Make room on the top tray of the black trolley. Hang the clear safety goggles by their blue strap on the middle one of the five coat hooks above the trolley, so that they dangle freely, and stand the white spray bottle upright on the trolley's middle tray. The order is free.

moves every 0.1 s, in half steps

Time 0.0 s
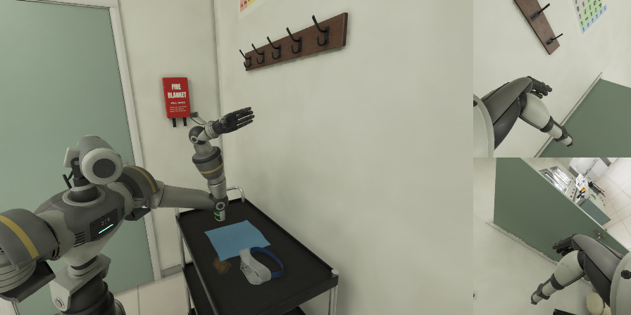C515 R385505327586492550550511414080t513490603i518589604m503589605r489590602l476588586e337572281 L500514437542483411417533454081t513510603i518411604m503411605r489410602l476412586e475608479

hold
R498496501 L498496501
R492488502499500498500e495490503 L495484503499500498500e494486496
R488476504e490480503 L491470504e486476494
R488464504499500498500e487468504 L488458504499500498500e478468491
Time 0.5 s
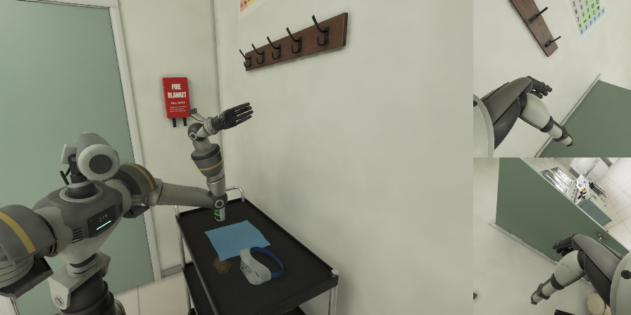C515 R383502327586491550551510414080t513490603i518589604m503589605r489590602l476588586e335569282 L499511438542482411418533454081t513510603i518411604m503411605r489410602l476412586e474605478

R493456504e480462505 L490452503e475460490
R498448501500500500500e473456509 L498448501500500500500e477454489
R500448500e470454511 L500448500e479452490
R500454500e476458510 L500454500e478458491
R500458500e483462506 L502458499e476462492
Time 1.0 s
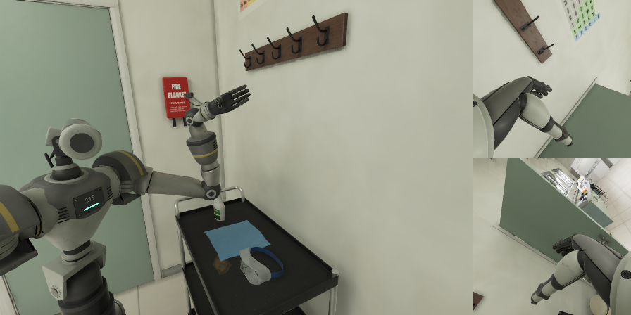C515 R382488328586491550551510414080t513490603i518589604m503589605r489590602l476588586e328558284 L497496438542481411418534454081t513510603i518411604m503411605r489410602l476412586e468593476

R502458499e487462504 L504460498e476462492
R504458498e487460504 L502460499e478462491
R504456498e487458504 L502458499e480460492
R504456500e487458504 L504458498e481458494
R504458500e487458504 L505460497e483458493
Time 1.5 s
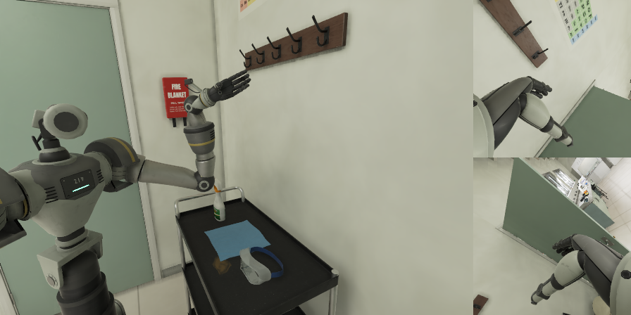C515 R383476327586491550551510414080t513490603i518589604m503589605r489590602l476588586e324547286 L498485438542481411418534454081t513510603i518411604m503411605r489410602l476412586e462582474

R504462498e492462502 L504464498e485462492
R505462497e493460504 L506464499501500502500e488462493
R505460497501500502500e493460504 L506464499e489462492
R504460498e495458503 L504464498e489462492
R504460498e498460501 L504464498e492462493
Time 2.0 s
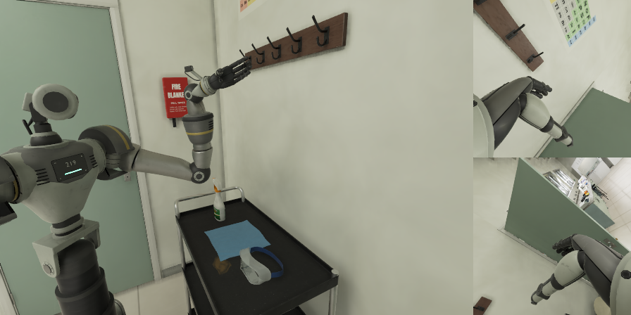C515 R384465327586492550551511414080t513490603i518589604m503589605r489590602l476588586e322536287 L499475438542482411418533454081t513510603i518411604m503411605r489410602l476412586e459572471

R506464499e502464499 L504466498e493464495
R504464498e500462500 L504466498501500502500e495464494
R504462498e500460500 L504464500e497460490
R504464498501500502500e510462497 L502464499e497464490
R502472499e525470492 L502472499e496472493
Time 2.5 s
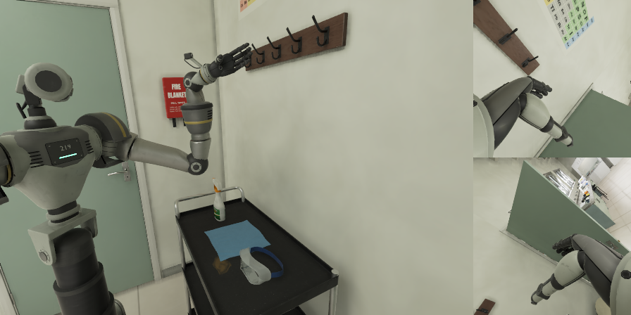C515 R385456327586492550550511414080t513490603i518589604m503589605r489590602l476588586e322526286 L500465437542483411417533454081t513510603i518411604m503411605r489410602l476412586e458562469

R502484499e519482493 L502484499e499482494
R500494500 L502494499e501494493
R498498501
hold
hold
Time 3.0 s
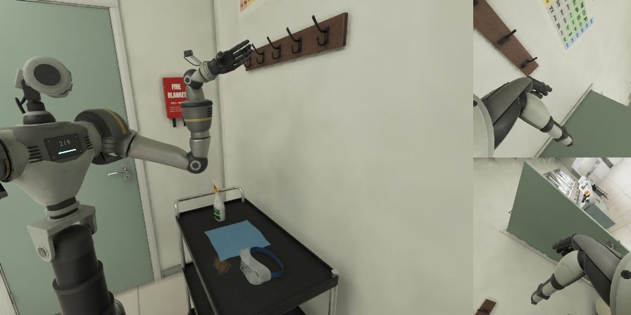C515 R385455327586492550550511414080t513490603i518589604m503589605r489590602l476588586e325523285 L500464437542483411417533454081t513510603i518411604m503411605r489410602l476412586e458560468

hold
L502502499
L506512490503500505500
L520540468505502515500
L540580440511504528500e489526496
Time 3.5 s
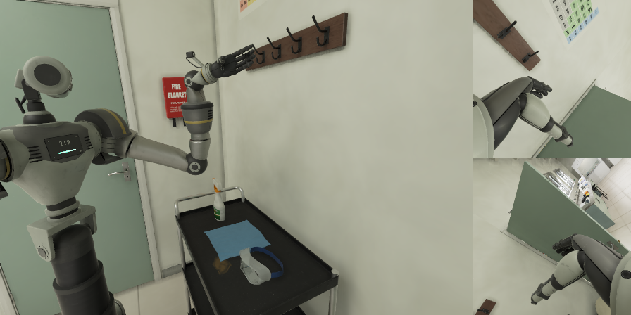C515 R385454327586492550550511414080t513490603i518589604m503589605r489590602l476588586e325523285 L503470433542488410415528456081t513510603i518411604m503411605r489410602l476412586e457561467

L554624415517504539500e481540498
L558666400523502551500e475550495
L549710387527502560500e468558489
L529750383533500566500e460566491
L507778396540494567500e453570494
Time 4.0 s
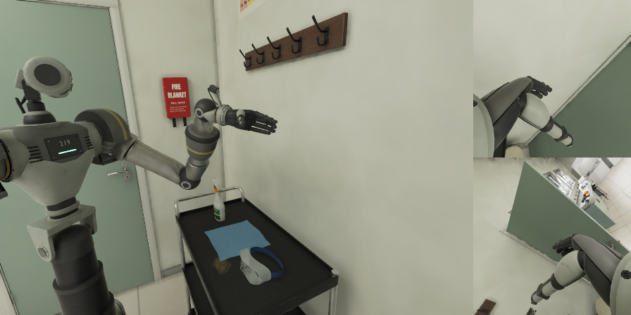C515 R385455327586492550550511414080t513490603i518589604m503589605r489590602l476588586e325523285 L514525405536532412409491459081t513510603i518411604m503411605r489410602l476412586e449575466

L498780441556484550500e451562513
L496766497574476528500e450552534
L489748537586478511500e449542545
L471728554587486504500e448538548
L454704561580492500500e449532545
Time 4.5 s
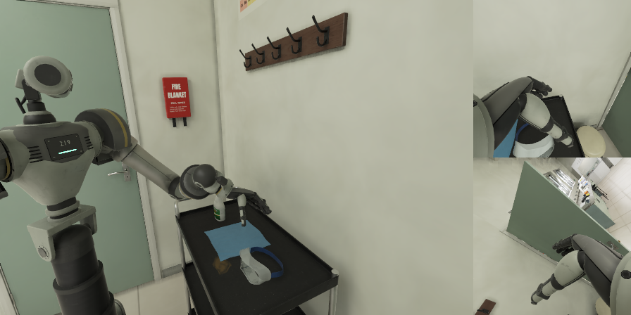C515 R385455327586492550550511414080t513490603i518589604m503589605r489590602l476588586e325523285 L510594410538584462419511442081t513510603i518411604m503410605r489410602l476412586e436589474

L444674563575496499500e451526542
L441642561565502497500e456520537
L443612552555504498500e462516532
L451582542541504498500
L465552528528504497500
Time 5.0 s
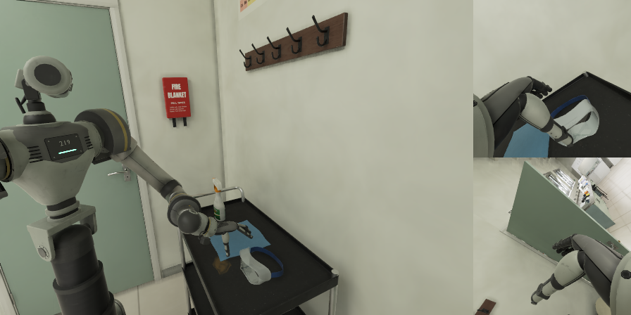C515 R385454327586492550550511414080t513490603i518589604m503589605r489590602l476588586e325523285 L496626425541591507419540457081t513510603i518411604m503410605r489410602l476412586e424594483

L480528514515504499500
hold
L500502500
hold
hold
L507516501t500498501i500502501m500502500r500503500l500502501
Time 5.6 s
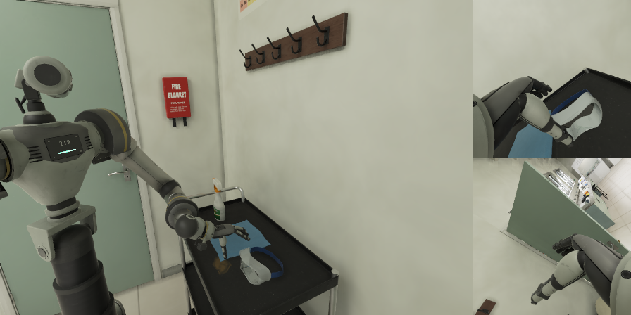C515 R385454327586492550550511414080t513490603i518589604m503589605r489590602l476588586e325523285 L494628426541591510418542460081t513510603i518411604m503410605r489410602l476412586e423595485

L517534503t500497501m500501500r500504500
L527550505t500486503i500507502m500504501l500502501
L529558506500498500500t500499500i500502500m500503500
L528560506t500501500
L525556505e507502483
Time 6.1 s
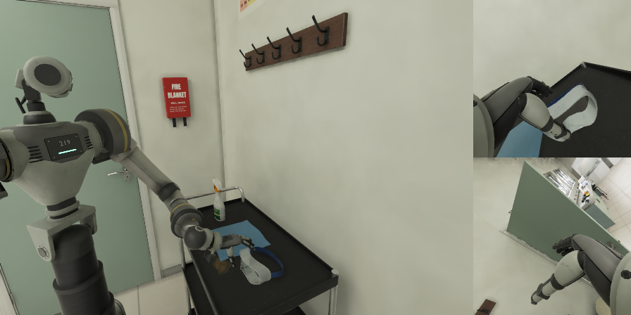C515 R385454327586492550550511414080t513490603i518589604m503589605r489590602l476588586e325523285 L501641427541591511419541459077t513505605i518416605m503415605r490414602l477414587e423597480

L521544505i500499500
L515532504
L508518503
hold
hold
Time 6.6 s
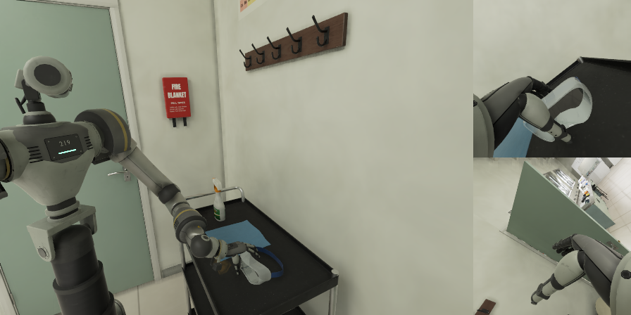C515 R385454327586492550550511414080t513490603i518589604m503589605r489590602l476588586e324523286 L504648428541591511419541459080t513507604i518414605m503415605r490414602l477414587e424597478

hold
Lt500496500i500504500m500503500r500503500
Lt500493500i500507500m500507500r500507500l500502501
Lt500490500i500510500m500510500r500510500l500505503
Lt500490500i500510500m500511500r500511500l500506503
Lt500489500i500511500m500511500r500511500l500506503
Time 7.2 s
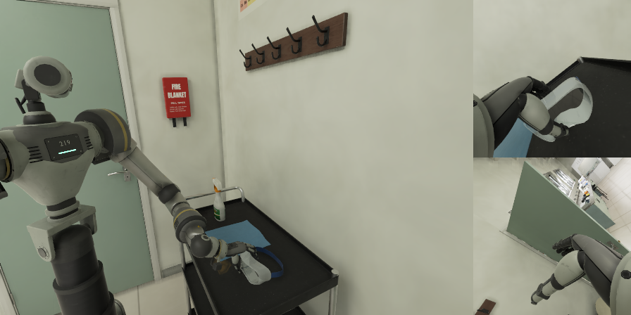C515 R385454327586492550550511414080t513490603i518589604m503589605r489590602l476588586e324523286 L504648428541591511419541459059t513497605i518425605m503425605r490424602l477419589e424597478

Lt500489500i500511500m500511500r500511500l500507503
Lt500489500i500511500m500511500r500511500l500508502
Lt500501500i500499500m500511500r500499500l500510501
Li500498500m500511500l500505501
Lt500487499i500506499m500500499r500501500l500499500
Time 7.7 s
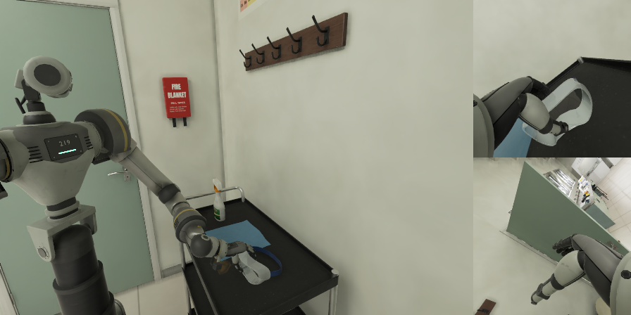C515 R385454327586492550550511414080t513490603i518589604m503589605r489590602l476588586e324523286 L504648428541591511419541459045t514494605i518432606m503441606r490431602l476428592e424597478

Lt500473495i500514497m500500498l501500500
Lt502464491i500518496m500503497r500505499l501500500
Lt502467492m500506498r500505499
L500488500t502466491i500521496m500509498l500503501
L500470500
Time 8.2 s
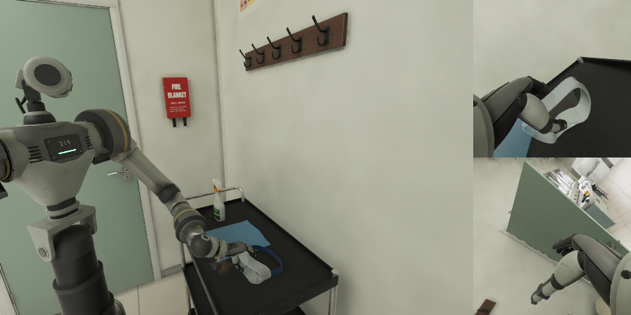C515 R385454327586492550550511414080t513490603i518589604m503589605r489590602l476588586e324523286 L504648428541591511419541459040t514489605i518434605m503439604r490433602l477426592e424597478

L501444502
L500422504501500497500t501466490l500501500
L502406513502500495500e514478533
L501400524505500491500e516472541
L501400533506500490500e513470545
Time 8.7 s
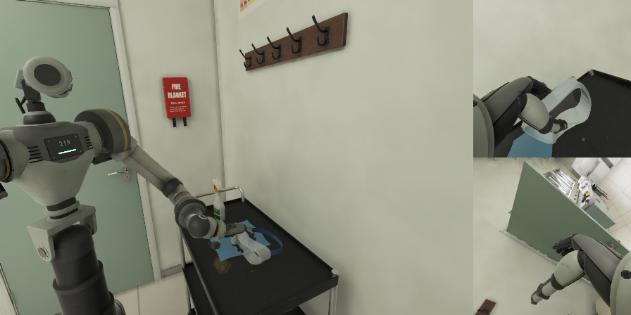C515 R385454326586492550550511414080t513490603i518589604m503589605r489590602l476588586e325523286 L504627431544589512420545460039t514490605i518435605m503440605r490434602l477427592e426592486

L502402541506500486500l500502501e508470547
L502402546507500483500e506468548
L502404548509500482500e506464548
L503404547508500485500e506462548
L503404547508500485500l499501500e505460547
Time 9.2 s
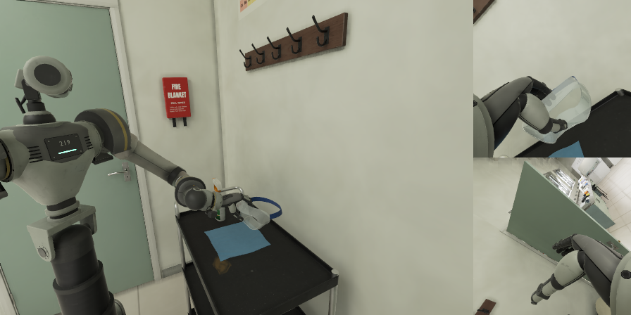C515 R385454327586492550550511414080t513490603i518589604m503589605r489590602l476588586e325523286 L505601443556581518427558463039t514490605i518435605m503440605r490434602l477427592e428583499

L502406548507500483500e505456547
L502406548507498483500e502454546
L503406547507500483500e502452544
L503404547509500482500e500450545
L502404548509500482500e499446543
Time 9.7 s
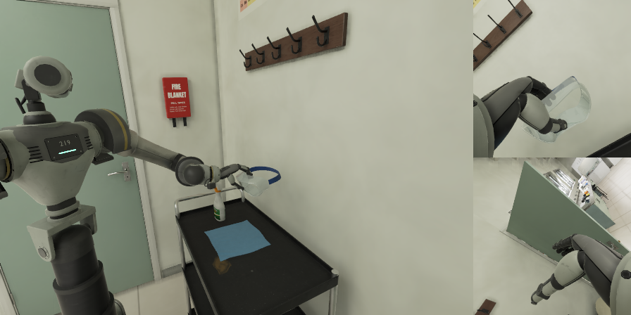C515 R385455327586492550550511414080t513490603i518589604m503589605r489590602l476588586e324523286 L506575456568570523438571468039t514490605i518435605m503440605r490434602l477426592e429571511

L502404548507500483500e495444540
L503404547507500483500e494438541
L503406547508500485500
L502406548507498483500
L502406548507498483500
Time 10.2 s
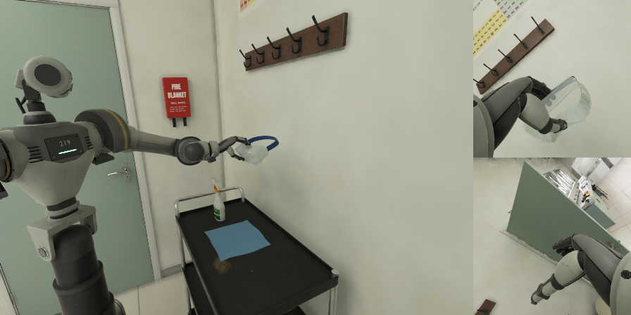C515 R385454327586492550550511414080t513490603i518589604m503589605r489590602l476588586e325523286 L507549469577557528449582473039t514489605i518435605m503440605r490434602l477426592e426554522

L503404547509500482500
L503404547509500482500
L502404548507500483500
L502404548507500483500
L502406548507500483500
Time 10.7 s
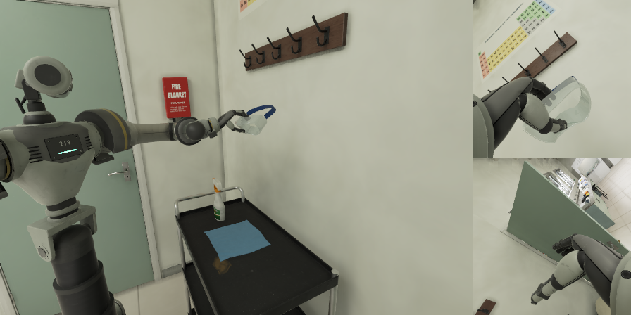C515 R385454327586492550550511414080t513490603i518589604m503589605r489590602l476588586e325523286 L508523482585542531463590479039t514489605i518435605m503440605r490434602l477426592e420535531

L503406547507500483500
L503406547508500485500t500466490i500519496m500507498l500502500
L502404548508500485500e458428510
L502404548507500483500e462444505
L502406550507500483500
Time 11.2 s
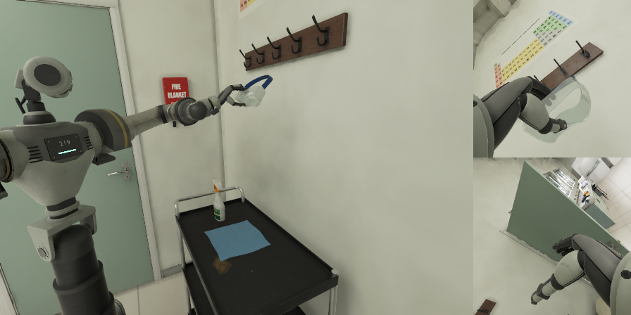C515 R385454327586492550550511414080t513490603i518589604m503589605r489590602l476588586e325523286 L509497495590527534477596486039t513489605i518435605m503440605r490434602l477427591e409514535

L504406549509500482500
L503404547509500482500
L502406546507500483500e482480500
L502410546507500483500e488484499
L503418543506500486500
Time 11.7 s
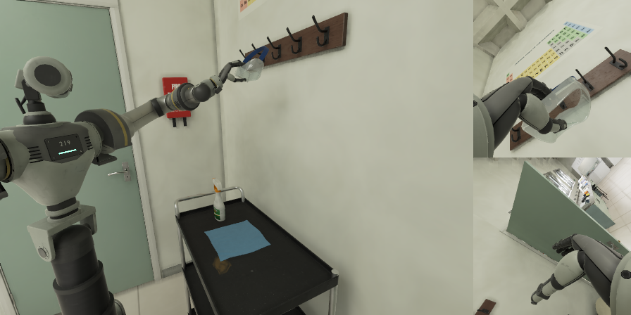C515 R385454327586492550550511414080t513490603i518589604m503589605r489590602l476588586e324523286 L510472508593510535492599493039t513489605i518435605m503440605r490434602l477427591e403507535

L502430537505500488500
L502444530505500488500
L502456521505500491500e504498498
L500472513502500495500
L500488504
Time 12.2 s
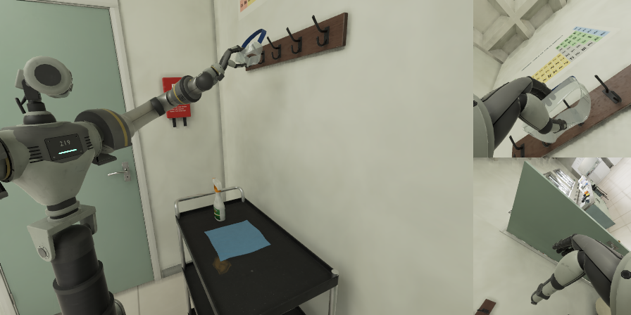C515 R385454327586492550550511414080t513490603i518589604m503589605r489590602l476588586e324523286 L511458515594501535500600497039t513489605i518435605m503440605r490434602l477427591e403507535

hold
hold
hold
L517502507503500496500
L537504515505500493500
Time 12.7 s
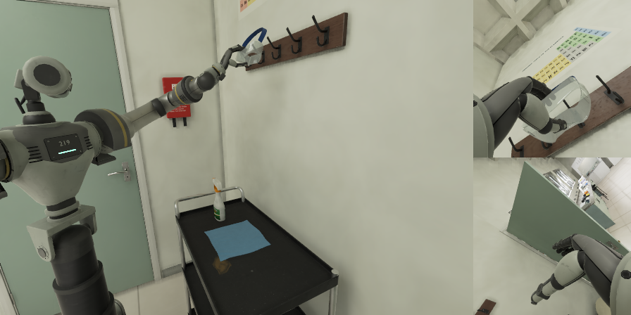C515 R384454326586492550550511414080t513490603i518589604m503589605r489590602l476588586e324523286 L513457516594499535502600498039t513489605i518435605m503440605r490434602l477427591e405508535

L554510524507500492500e545528491
L562512530508500489500e538500486
L562512530510500488500e531472480
L562514527509502487500e537468475
L556524524509502487500e541480475
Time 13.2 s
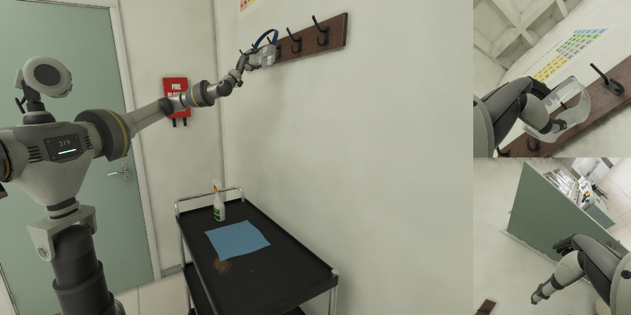C515 R384454326586492550550511414080t513490603i518589604m503589605r489590602l476588586e325523286 L529460524593486534512599505039t513489605i518435605m503440605r490434602l477427591e415507530

L547538519508500485500
L534540514508500485500
L523538511508500485500l499503501
L521540512508500485500
L523540511508500485500
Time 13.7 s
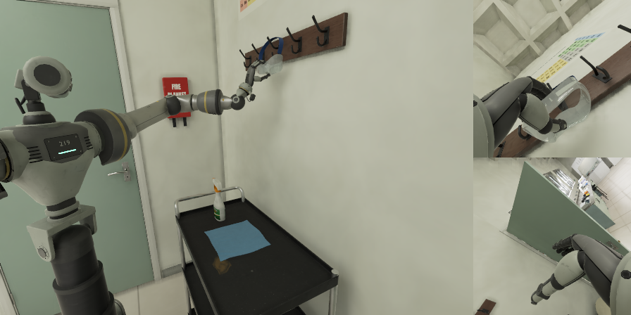C515 R385454327586492550550511414080t513490603i518589604m503589605r489590602l476588586e324523286 L537471527590471532526596513039t513489605i518435605m503440605r490434602l477427592e425505525

L525542510506500486500
L523540511505500484500
L521536510506500486500
L517530507505500488500
L512518505
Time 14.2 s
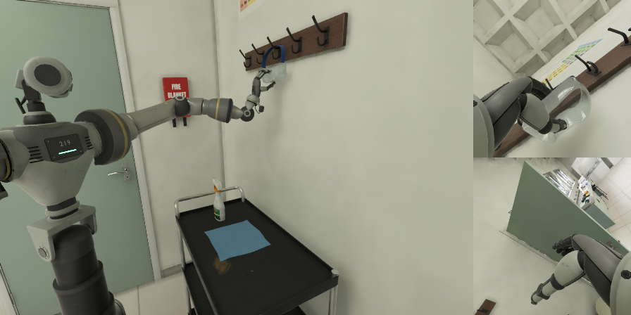C515 R385454327586492550550511414080t513490603i518589604m503589605r489590602l476588586e324523286 L542479529586458530538591518039t513489605i518435605m503440605r490433602l477427592e436507516

L504508503501498497500
hold
hold
Lt500471493i500517497m500506498l500502500
L496504500t500488498i500507499m500503499r500502500l500501500
Lt500501500i500499500m500499500r500499500l500500501
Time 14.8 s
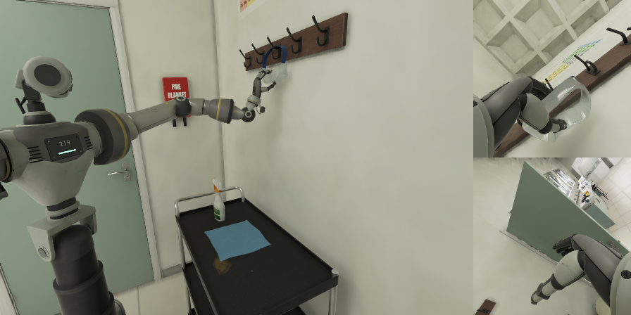C515 R385455326586492550550511414080t513490603i518589604m503589605r489590602l476588586e324523286 L542480529586458530538591518040t513489605i517434605m503439605r490433602l477426591e437507515

L496504500l500499500
L496504500500500500500t500501500r500499500
Li501500500m500499500
L496504500t500502500i500499500m500498500r500498500l500499500
Lt500505500i500495500m500493500r500494500l500497499
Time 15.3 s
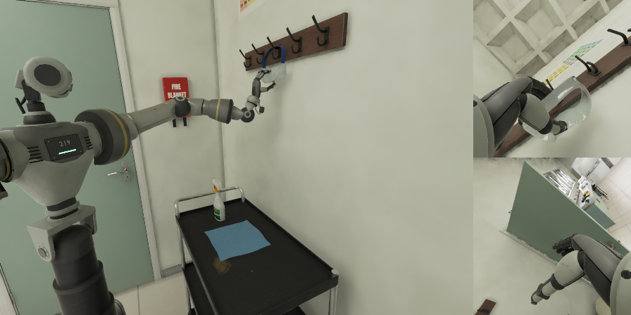C515 R385454327586492550550511414080t513490603i518589604m503589605r489590602l476588586e324523286 L542480529585458530538591518045t513491605i518431605m503437606r490430602l477424591e436507516

L495504498t500506500i500491500m500488500r500490499l500494498
L489502496t500507500i500488499m500486499r500488499l500493497
L477500489t500507500i500489500m500488500r500490500l500492496
L461502484t500509500i500491500m500490500r500493500l499493497
L438504475t500509499m500491500r500495500l499495497
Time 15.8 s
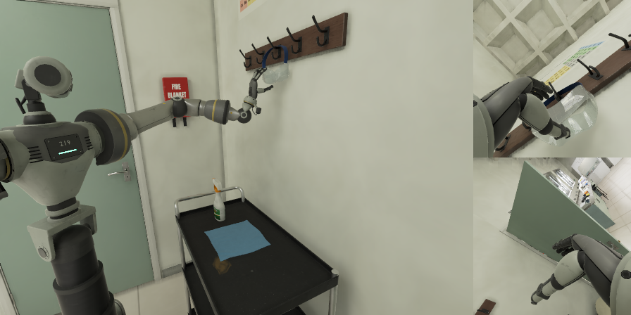C515 R385454326586492550550511414080t513490603i518589604m503589605r489590602l476588586e324523286 L537480527585458531538591518073t513502605i517415605m503419606r490415602l477416588e431508521

L425506470498500501500i500497499r500495500
L428516480495502503500i500499500
L438526493494506505500t500501500i500499500r500499500e441652543
L446534500490508507500r500502500l501501501e451682518
R503500501 L455548527485508510500
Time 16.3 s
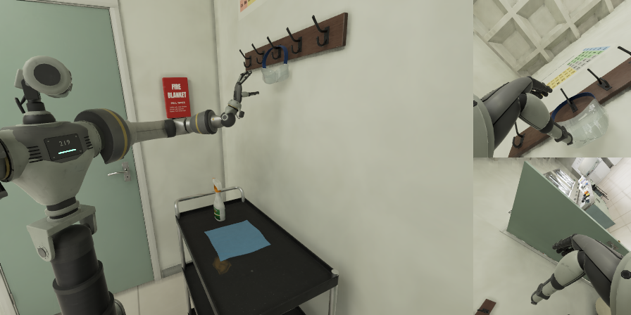C515 R385454327586492550550511414080t513490603i518589604m503589605r489590602l476588586e325523285 L519486523588464531534593512081t513508604i518414605m503413605r490412602l476412586e414538533

L467564554478512513500l500500501
L475574571475514517500
L478576573473514518500
L479578571471514519500l499500500
L477580567471514519500e448544494
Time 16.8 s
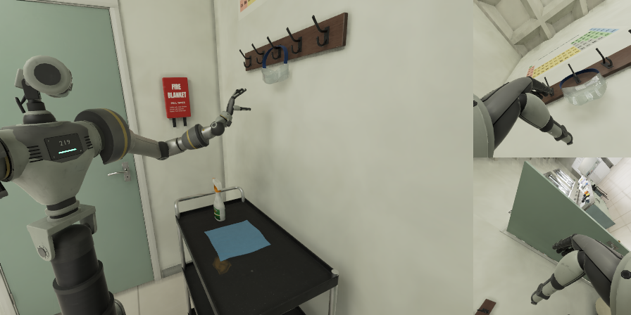C515 R385454327586492550550511414080t513490603i518589604m503589605r489590602l476588586e325523285 L512505539595484526520597487081t513508604i517414605m503413605r490413602l477414587e402562531

L471580563471514519500e446536495
L467580561471514519500l500499499e445534493
L465582555471514519500e443532493
L460584551473512518500e441526493
L456584546474512520500
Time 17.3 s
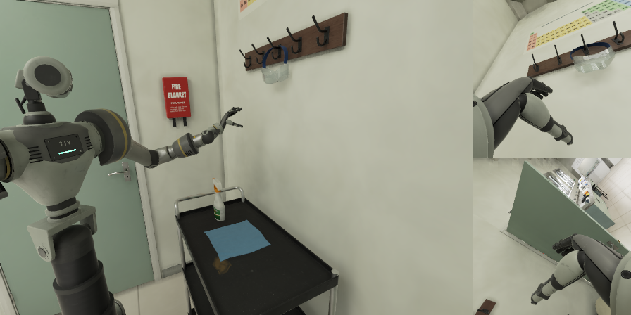C515 R385454327586492550550511414080t513490603i518589604m503589605r489590602l476588586e324523286 L504528555599506515500592461081t513508604i517414605m503413605r490413602l477417588e387571529

L454584543472514520500
L451584540471514519500
L448586535471514519500
L445586529471514519500
L442584527472514520500
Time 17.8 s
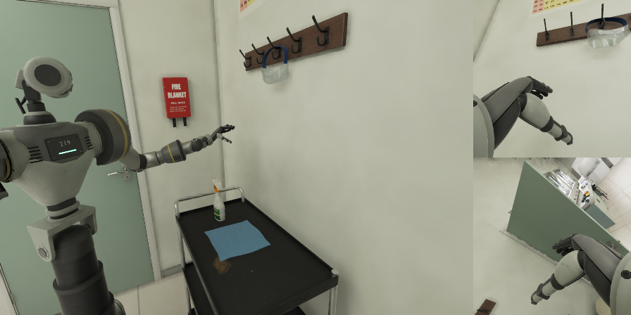C515 R385454327586492550550511414080t513490603i518589604m503589605r489590602l476588586e324523286 L490551564597525497478577440081t513508604i517414605m503413605r490413602l477417588e371574526

L437584522472514520500
L436584516471514519500
L437584509471514519500
L438584501472514520500
L440586496472514520500
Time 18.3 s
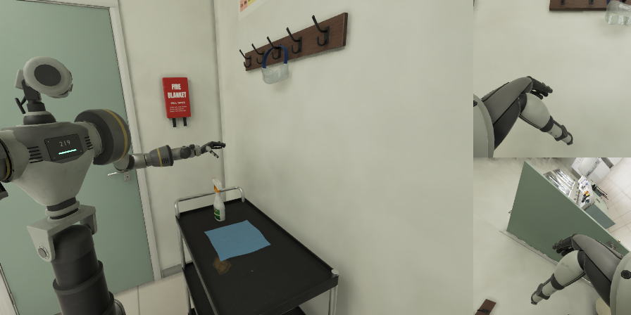C515 R385454327586492550550511414080t513490603i518589604m503589605r489590602l476588586e324523286 L473574567589539477458553427081t513508604i517414605m503413605r490413602l477417588e356572524

L442588491469514520500
L446588485469514520500
L447588479470516521500
L451586477470516521500
L453582477472514520500e487496495
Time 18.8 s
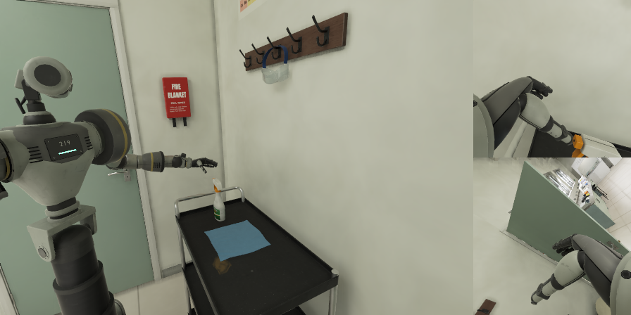C515 R385454327586492550550511414080t513490603i518589604m503589605r489590602l476588586e324523286 L458597562576545454440522423081t513508604i517414605m503413605r490413602l477417588e347568522

L460572477475512517500
L467562478478510515500
L476548483484508512500
L482536486488506508500
L490520494494504505500
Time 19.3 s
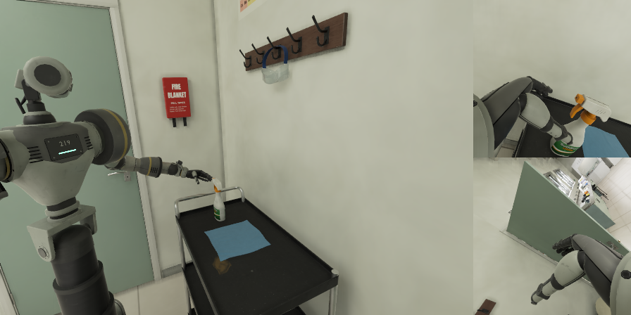C515 R385454327586492550550511414080t513490603i518589604m503589605r489590602l476588586e324523286 L450612556567544440432501426081t513508604i517414605m503413605r490413602l477417588e346568522

hold
L500500500
hold
L502502499t500501500i500499500m500499500r500499500l499497498
L508512494t500502499i500497499m500497500r500497500l499495497
L515526486t500502499
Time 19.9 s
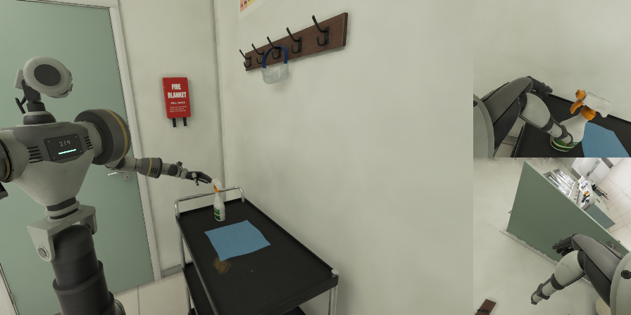C515 R385454327586492550550511414080t513490603i518589604m503589605r489590602l476588586e324523286 L450614555566544439432500427081t513509604i518413605m503412605r490412602l477416588e347569522

L525544479502502499500
L531556472
L537560466
L540560463501500502500
L541554462
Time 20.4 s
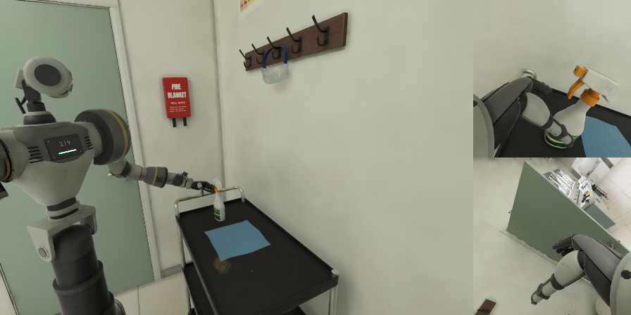C515 R385454327586492550550511414080t513490603i518589604m503589605r489590602l476588586e324523286 L458628547565544438431500428081t513510603i518411604m503410605r489410602l477414587e355579518

L542546459
L539538461e531532482
L536532464e530528483
L531524472e523520488
L522518478e516514492
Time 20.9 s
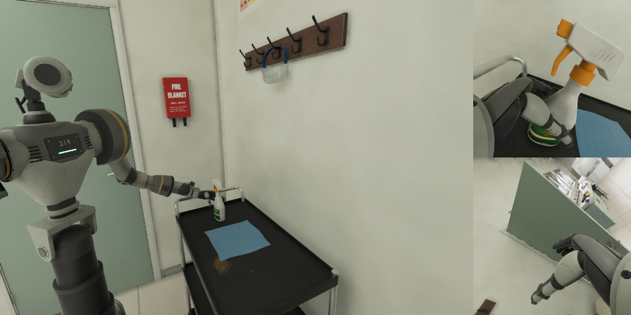C515 R385454327586492550550511414080t513490603i518589604m503589605r489590602l476588586e325523285 L468638538565545438431500428081t513510603i518411604m503410605r489410602l477414587e362586514

L513510489e511508495
Le504502498
L500500500
hold
Lt500497501i500501500m500501500r500502500l500502501
Lt500494502i500505501m500505500r500505500l500505503
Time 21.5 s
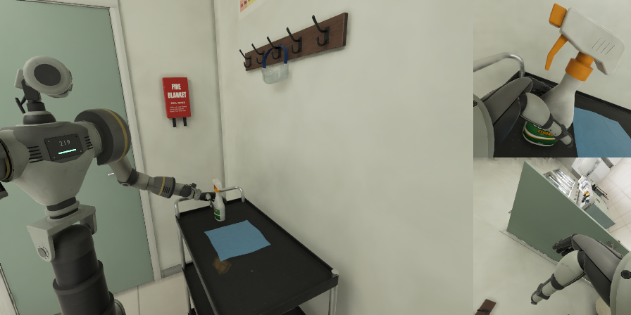C515 R385454327586492550550511414080t513490603i518589604m503589605r489590602l476588586e325523285 L470640536565545438431500428081t513510603i518411604m503410605r489410602l477413587e364587514

Lt500491501i500508501m500508500r500508500l500507503
Lt500489501i500509501m500510500r500510500l500507503
Li500510500m500511500r500511500l500509503
Lt500495499i500510500m500511500r500511500l500509502
Lt500496499i500510500m500511500r500511500l500510501
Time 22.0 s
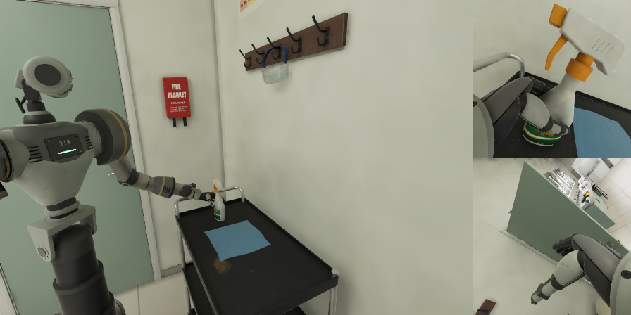C515 R385454327586492550550511414080t513490603i518589604m503589605r489590602l476588586e325523285 L470640536565545438431500427058t513497605i517426606m503425605r490425602l477427592e364587514

Lt500493499i500510500m500511500r500507500l500506500
Lt500490500i500511500m500511500r500498500l500497500
Lt500502500i500504500m500499500
Lt500497500i500502499m500502499r500501500l500499500
Lt501482498i500508498m500505498r500502500l500499500
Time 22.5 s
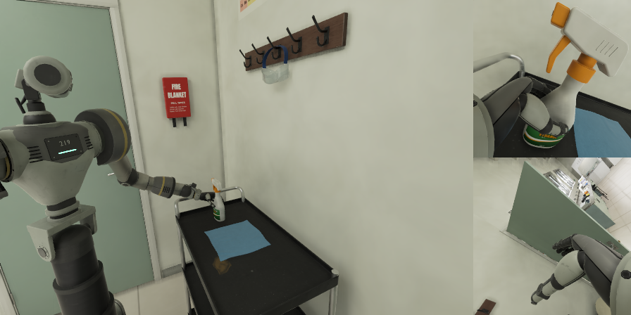C515 R385454327586492550550511414080t513490603i518589604m503589605r489590602l476588586e325523285 L470639536565545438431500427049t513495605i517435606m503431606r489427602l477428592e364587514

Lt502469495i500514497m500510498r500504500l501500500
Lt502466492i500517496m500511498r500505500l500500499
Lt502466492i499518496m500512498l500501500
L500498500i499519496m501513498
L497484504m501513497r500504500l500501500
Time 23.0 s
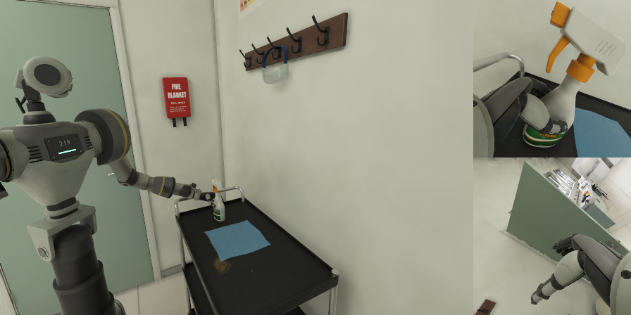C515 R385454327586492550550511414080t513490603i518589604m503589605r489590602l476588586e325523285 L470639536565545438431500428044t513491605i518436605m503432605r489430602l477428592e364587514

L494464505l500501500
L484438503500502500500
L466426499500504500500
L440440487500506500500
L420464473499508498500e422474483
